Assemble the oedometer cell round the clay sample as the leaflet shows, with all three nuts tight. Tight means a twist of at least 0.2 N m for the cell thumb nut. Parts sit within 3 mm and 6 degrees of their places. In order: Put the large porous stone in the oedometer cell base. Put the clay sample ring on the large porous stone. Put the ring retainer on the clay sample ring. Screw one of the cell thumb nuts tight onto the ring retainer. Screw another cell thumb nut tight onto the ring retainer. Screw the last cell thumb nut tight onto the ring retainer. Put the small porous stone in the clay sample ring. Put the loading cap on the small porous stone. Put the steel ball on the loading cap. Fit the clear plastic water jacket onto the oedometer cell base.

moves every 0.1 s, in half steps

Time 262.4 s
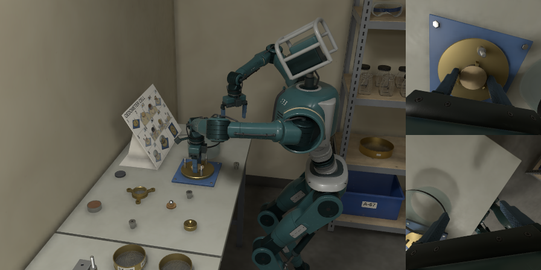C526 R537712724500600500587500549110e590641775 L492738649500600501520499598067e514657582

hold
hold
hold
L500476500e502482501
L498452499
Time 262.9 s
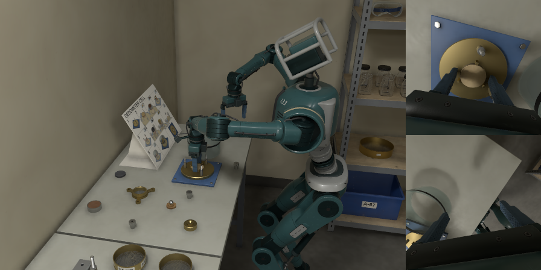C526 R537712724500600500587500549110e590641775 L492734649500600501520499598068e514656582

L498426499
L500414500
L500422500
L500448500498500499500e506472500
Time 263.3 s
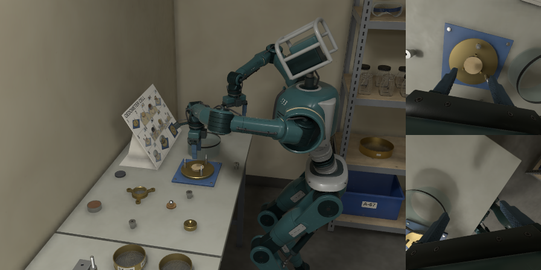C526 R537712724500600500587500549110e590641775 L492718649500600501520499598068e516648580

L500474500e503484503
Le501492503
hold
hold
hold
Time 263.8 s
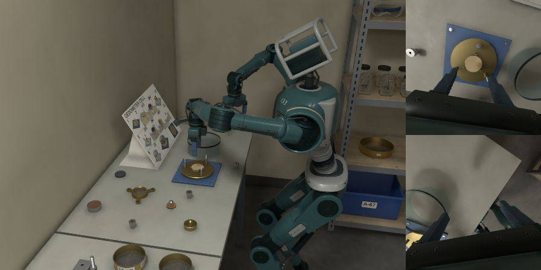C526 R537712724500600500587500549110e590641775 L492716649500600500520500598068e517646580

B507504497
B521510492
B535516487
B545521484
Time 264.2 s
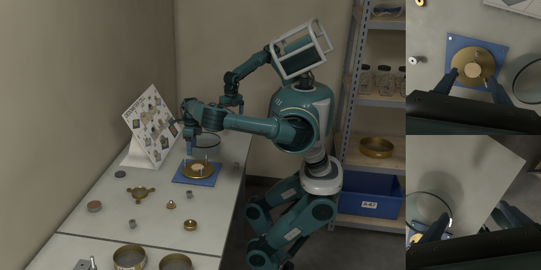C526 R531712724500600500588500547110e584641774 L484716650500600500522500597068e507646580

B550523482
B549523482
B543520485
B531515489
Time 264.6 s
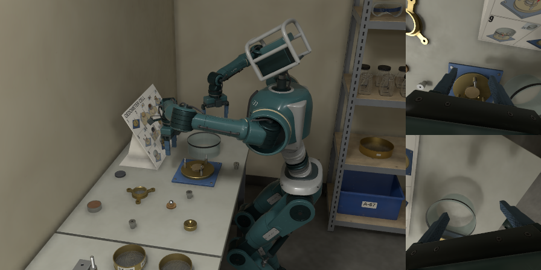C526 R512712723500600500591500542110e569641771 L461716652500600500527500596068e481646581

B517508494
hold
hold
hold
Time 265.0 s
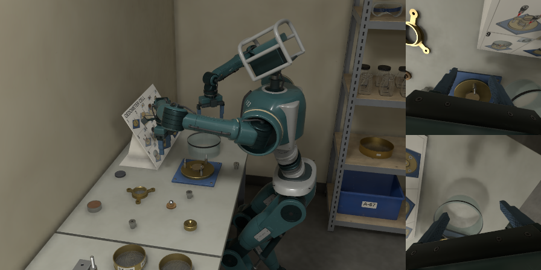C526 R508712723500600500591500541110e565641770 L457716652500600500528500596068e476646582

hold
hold
hold
hold
L485500483502502501510
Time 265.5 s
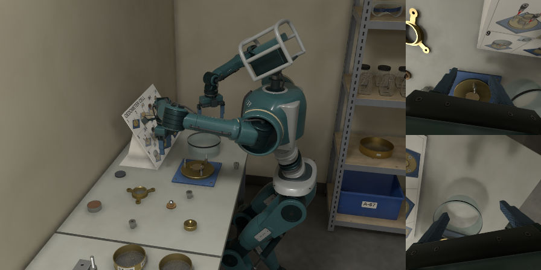C526 R508712723500600500591500541110e565641770 L457716652500600500528500596068e476646582

L469502466503506503500
L450502447504508506500
L436504433506510507500
L429504426505510509500e513508441
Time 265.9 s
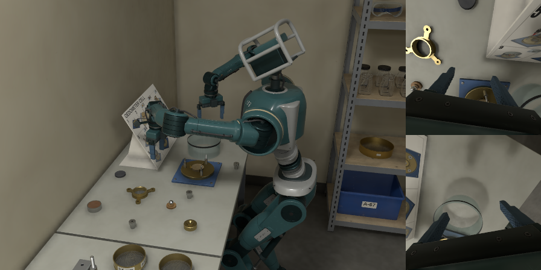C526 R508712723500600500591500541110e565641770 L447717642496600503534498594078e477648572

L429502424505512509500e512510449
L429500426505512509500e514512450
L429504424505512509500e514514454
L429504426504510510500e514514460
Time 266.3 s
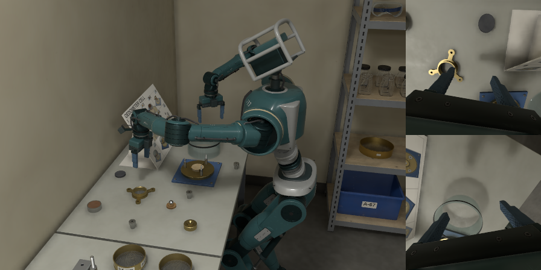C526 R508712723500600500591500541110e565641770 L432717626491599508542496591078e480651561

L429502426504510510500e511516468
L429500426504512510500e509518473
L428502423504512510500e509514478
L429502426504510510500
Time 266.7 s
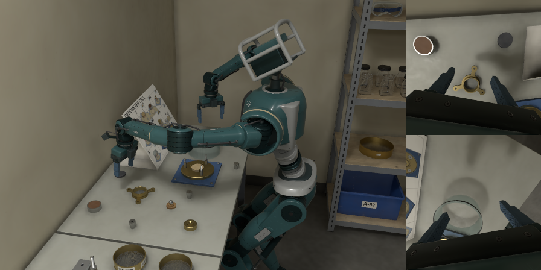C526 R508712723500600500591500541110e565641770 L416717609484598513550497587078e482654555

L429502426504510510500
L429502426504512510500
L429504426504512510500
L432514429504510510500
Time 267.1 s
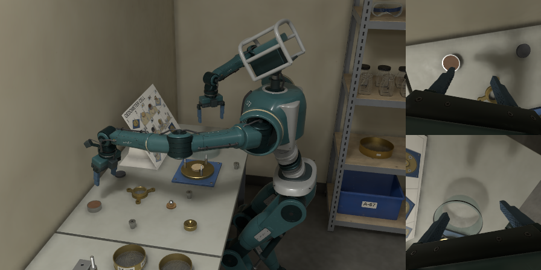C526 R508712723500600500591500541110e565641770 L400718593479596518557497582078e481659555

L438528436502510512500
L458550459503510510500
L481564484501506507500
L494554498500502504500e498518506
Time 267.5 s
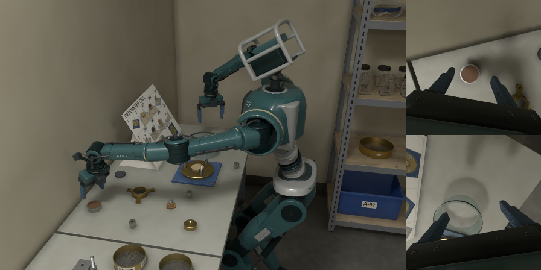C526 R508712723500600500591500541110e565641770 L391728584474594521562499578078e479667560

L499530502e502508501
L500510500e500504500
hold
L500500500
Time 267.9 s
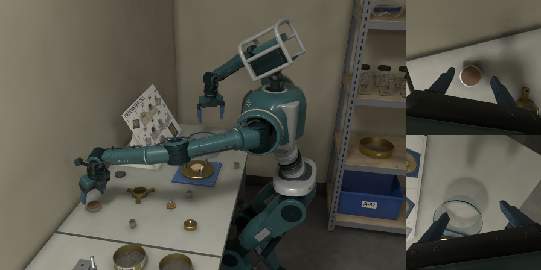C526 R508712723500600500591500541110e565641770 L391732584473594522562500578078e479668560

hold
hold
hold
L502522496
L500542494
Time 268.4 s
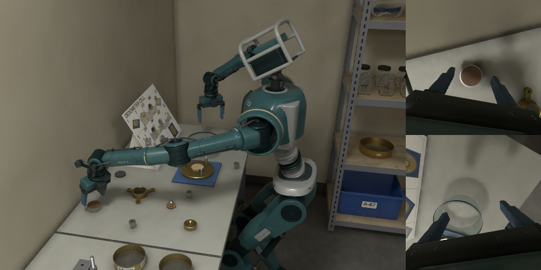C526 R508712723500600500591500541110e565641770 L391735583473594521562500578078e479669560

L500548496
L501538498
L500522500
hold
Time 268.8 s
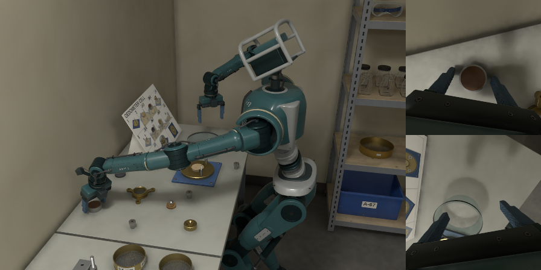C526 R508712723500600500591500541110e565641770 L391742583473594522562500578078e479674562

L500500500
L501498498500500500460
L501500498500500500460
L500500500500500500460
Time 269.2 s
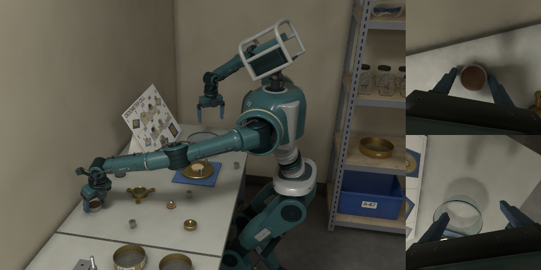C526 R508712723500600500591500541110e565641770 L391742583473594522562500578065e479674562

L500500500500500500460
L500500500500500500460
L499500502500500500490
L500500500500500500490
L500500500500500500490
hold
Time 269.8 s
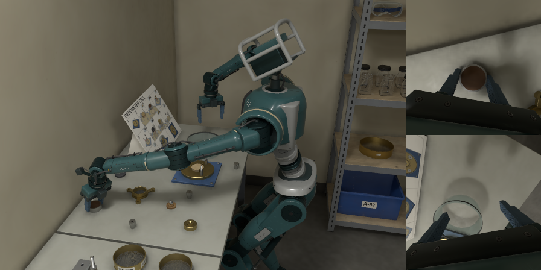C526 R508712723500600500591500541110e565641770 L391742583473594522562500578055e479674562

hold
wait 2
L500480500
L500458500
L500428500
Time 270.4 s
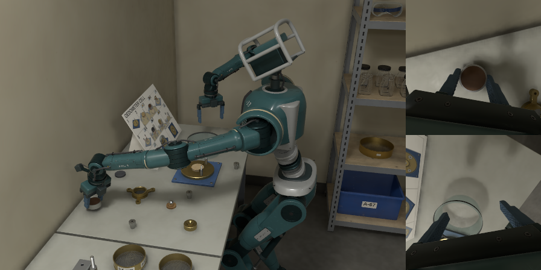C526 R508712723500600500591500541110e565641770 L391736583473594522562500578055e479672561

L503408503500502500500e506448479
L520404515500506500500
L542418530500510500500
L566450544500514500500
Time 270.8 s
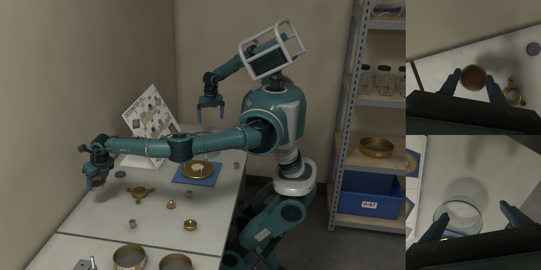C526 R508712723500600500591500541110e565641770 L397717587474594523566501575055e482661553

L583482555501514498500
L592498561501514498500
L592500561501516498500e528486464
L591500563501516498500
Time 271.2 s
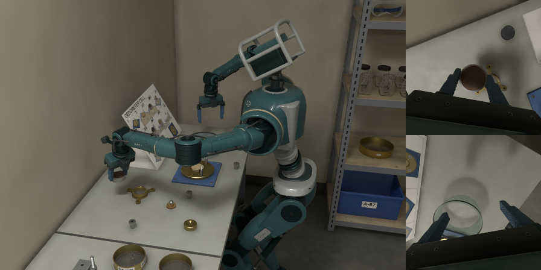C526 R508712723500600500591500541110e565641770 L417716600477594525574500567055e489658543

L591500563501514498500
L591500563500514500500
L591500563500516500500
L590498560501516498500
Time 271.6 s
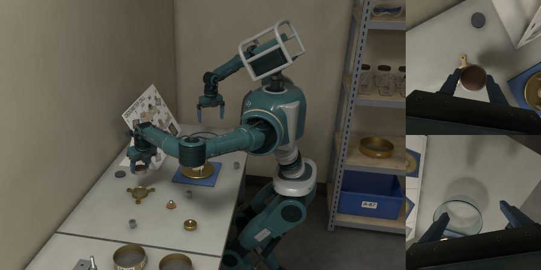C526 R508712723500600500591500541110e565641770 L437716613479594527581501559055e492657539

L590498560501514498500e503488499
L589500562501514498500
L589500562501516498500
L592500561501516498500
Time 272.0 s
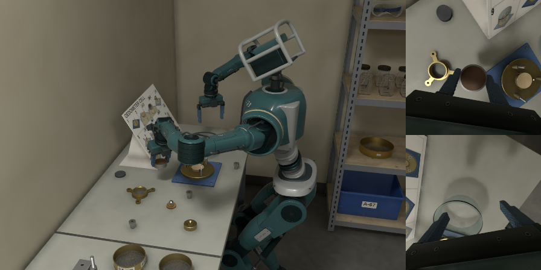C526 R508712723500600500591500541110e565641770 L456716626483594529587500549055e492655540

L592498561500514500500
L592498561500514500500
L590500560500516500500e473484541
L590500560503516499500e472482549
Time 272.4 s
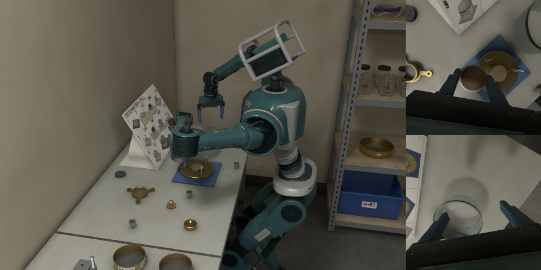C526 R508712723500600500591500541110e565641770 L476716639486594531592501540055e487653547

L590500560503514499500
L580508554500512500500
L566518544500510500500
L539522527
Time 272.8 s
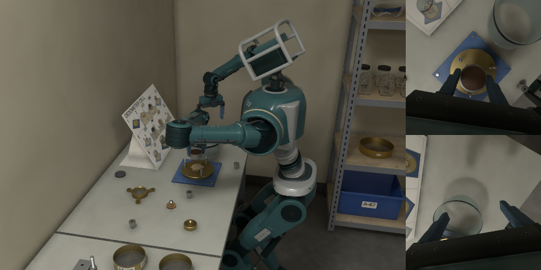C526 R508712723500600500591500541110e565641770 L492719650489594533595500532055e480651560

L514520508
L500512500
hold
hold
hold
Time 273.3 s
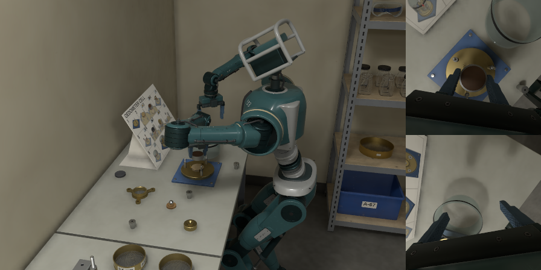C526 R508712723500600500591500541110e565641770 L492722650489594533595500532055e479653562

L500508500
L498518499
L497522501
L499522502
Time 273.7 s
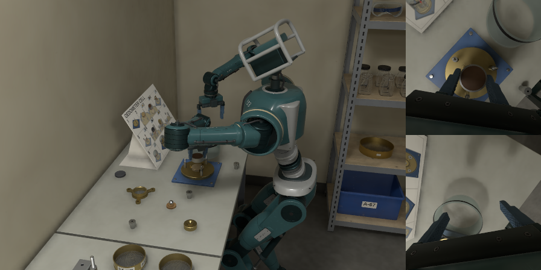C526 R508712723500600500591500541110e565641770 L492725650489594533595500532055e479655562

L500522500
L501522498
L501522498e499508508
L502522501e497506507
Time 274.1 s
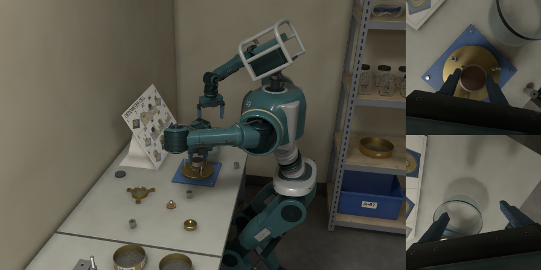C526 R508712723500600500591500541110e565641770 L492730650489594533595500532055e478658563

L500520500500502500500
L500518500
L500510500
hold
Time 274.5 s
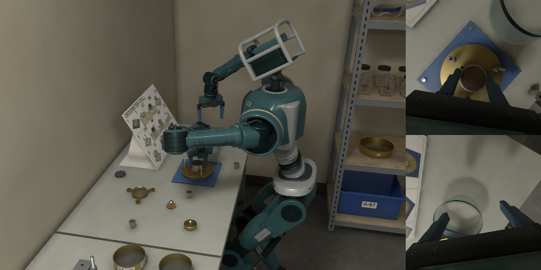C526 R508712723500600500591500541110e565641770 L492733650489594533595500531055e478659564

hold
L500502500500500500514
hold
hold
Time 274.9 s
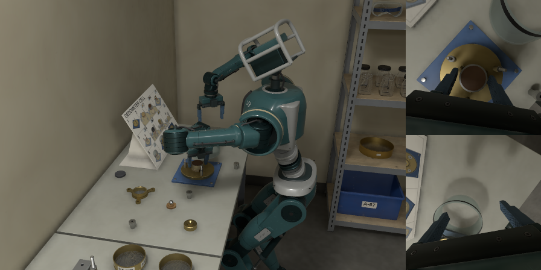C526 R508712723500600500591500541110e565641770 L492734650489594533595500531068e478660564

L500500500
hold
hold
L500478500
L496454498498500499513
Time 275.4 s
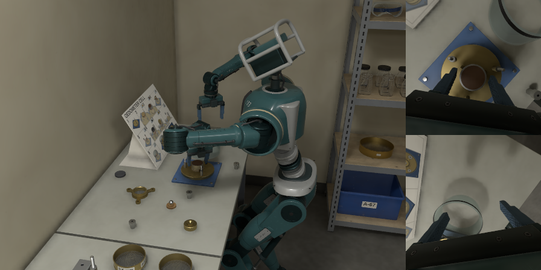C526 R508712723500600500591500541110e565641770 L492730650489594533595500531069e478659564

L485436490496502500500
L469432476492506499500
L446452459490508498500
L427480447487510499500
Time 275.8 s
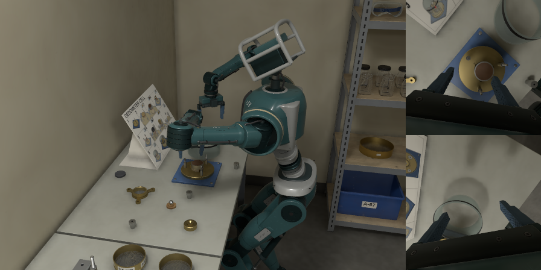C526 R508712723500600500591500541110e565641770 L483719644491596527596501527082e482651557

L419496439487510499500e522498461
L415500438487510499500e519500469
L415502438487512499500e515504474
L415502438486512498500e509506482
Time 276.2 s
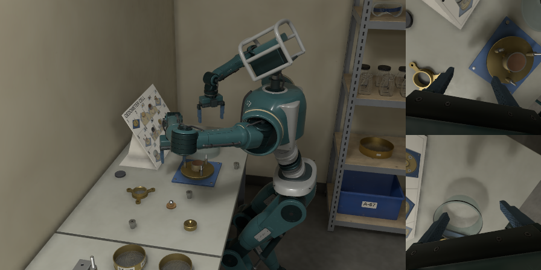C526 R508712723500600500591500541110e565641770 L465719630494598519598503519082e486652549

L417502438486510497500e506502491
L417502438486510497500
L417500438487512499500
L417502438487512499500
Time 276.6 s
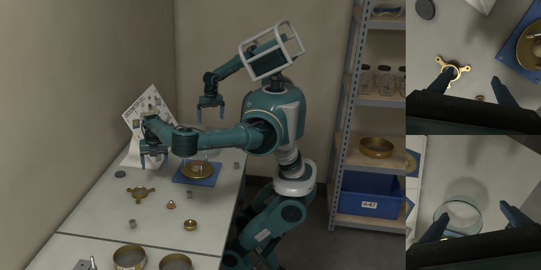C526 R508712723500600500591500541110e565642770 L447719617497599510599502510082e486653548

L419512439488510497500
L425526446488510497500
L452548465489510500500e485512522
L479564483491508501500
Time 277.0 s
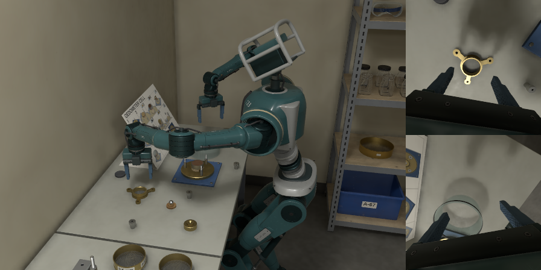C526 R508712723500600500591500541110e565641770 L434726607500600502600500503082e484655552

L494556493494504500500
L498534499
L499514502
hold
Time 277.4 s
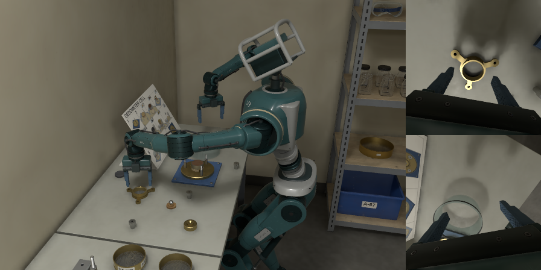C526 R508712723500600500591500541110e565641770 L433733607500600500600500502082e482659554

hold
L501518498
L500536496
L499540497
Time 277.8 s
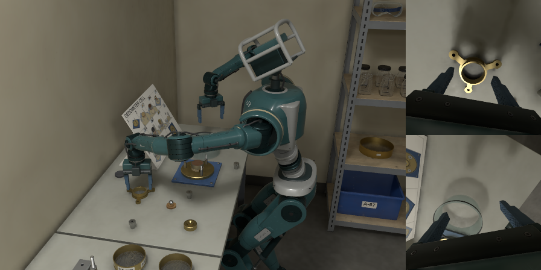C526 R508712723500600500591500541110e565641770 L433738606500600500600500502082e482660554

L500532500
L500518500
hold
hold
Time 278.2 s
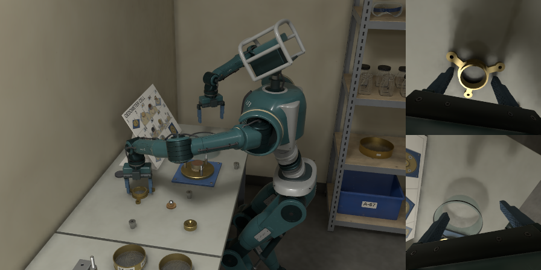C526 R508712723500600500591500541110e565641770 L433741606500600500600500502082e481662554

L500498500500498500460
L500498500500498500460
L500500500500500500460
L500500500500500500460
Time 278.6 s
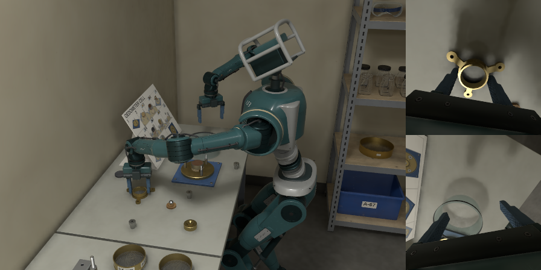C526 R508712723500600500591500541110e565641770 L433741606500600500600500503060e481662554

L500500500500500500460
L500500500500500500490
L500500500500500500490
L500500500500500500490
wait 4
L500482500
L500458500e504476495
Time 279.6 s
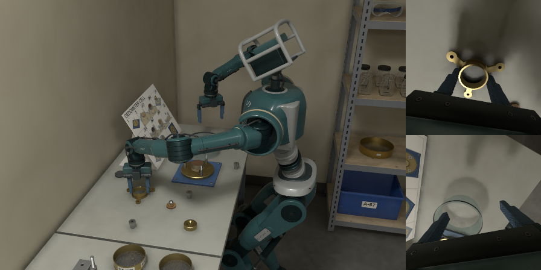C526 R508712723500600500591500541110e565641770 L433740606500600500600500503059e482662554

L499426502e507462492
L503406503
L517404516500496500500
L538420528500492500500
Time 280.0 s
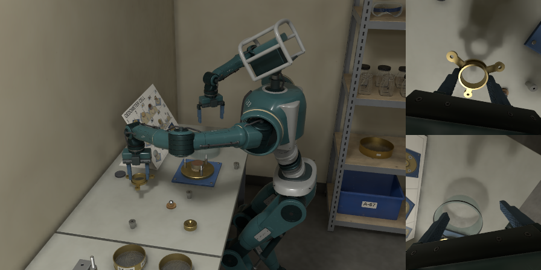C526 R508712723500600500591500541110e565641770 L435722608500600500600500504059e483654552

L561448546500490500500
L578478558500488500500e503478503
L585496562500488500500e497482514
L587498563501488498500e492488520
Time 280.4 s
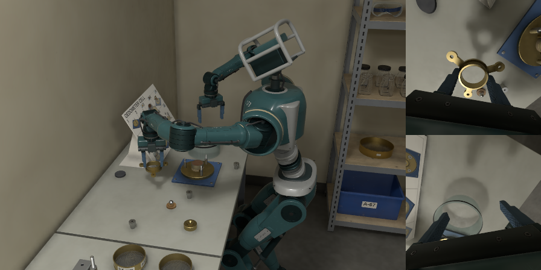C526 R508712723500600500591500541110e565641770 L450716619499600500599501512059e484649553

L587498563501488498500e489488526
L585500562501488498500e486488533
L585500562500488500500e485484542
L585498562500488500500
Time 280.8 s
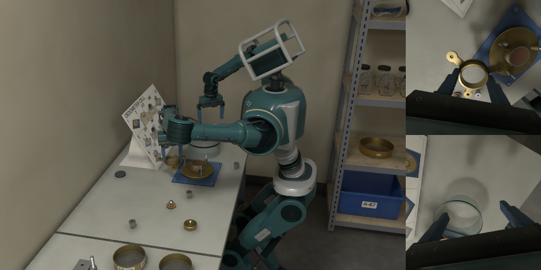C526 R508712723500600500591500541110e565641770 L469716632500600500598500521059e481647560

L587498563500488500500
L585498562501488498500
L578502558501490498500
L566506550500492500500e489488565
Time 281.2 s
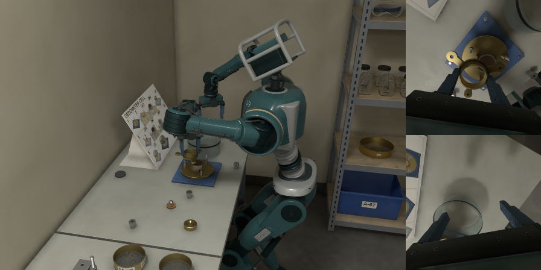C526 R508712723500600500591500541110e565641770 L487716646500600500596500530059e478644573

L540512529e493494538
L515516510e496504516
L502512501e497506501
L500502500
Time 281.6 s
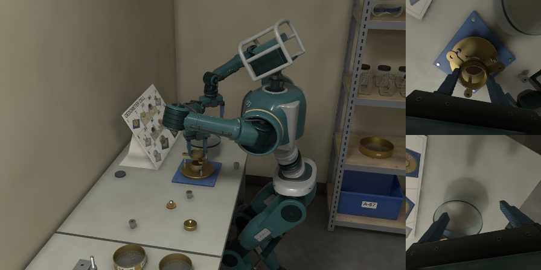C526 R508712723500600500591500541110e565641770 L492719649500600500595500531059e477644579

hold
hold
L500506500501500498500
L502514501
L502518501
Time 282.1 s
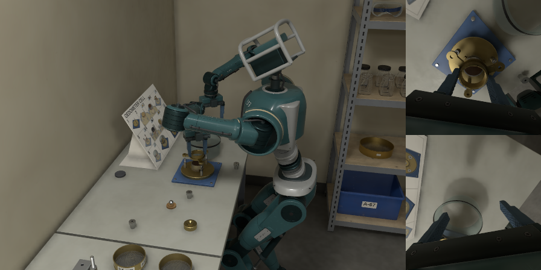C526 R508712723500600500591500541110e565641770 L493721649501600500595499531059e477645579

L502516501
L500516500
L500516500
L500516500500498500500
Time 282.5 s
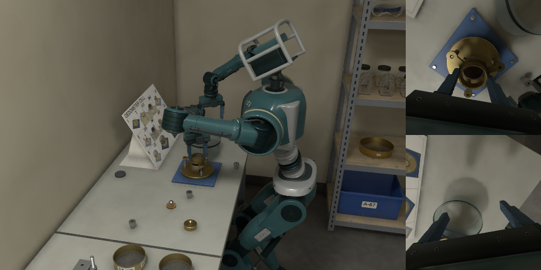C526 R508712723500600500591500541110e565641770 L493725650501600500595499531059e476647580

L500516500
L500516500
L500514500
L500508500
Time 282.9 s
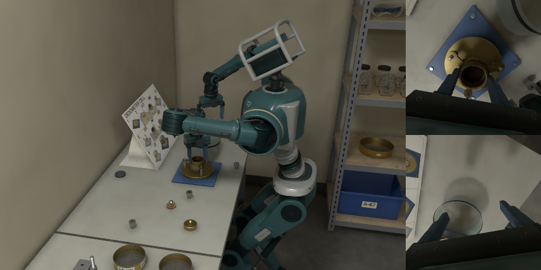C526 R508712723500600500591500541110e565641770 L493728650500600500595500532059e475649581

hold
hold
L500500500500500500512
hold
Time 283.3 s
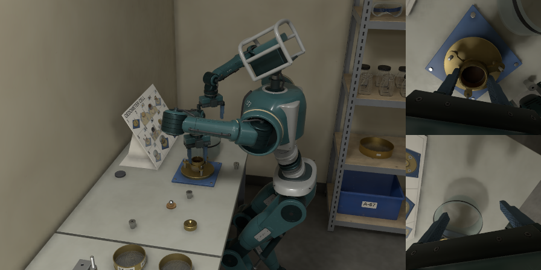C526 R508712723500600500591500541110e565641770 L493729650500600500595500532062e475650581

hold
hold
hold
hold
L500476500500496500500e504482495
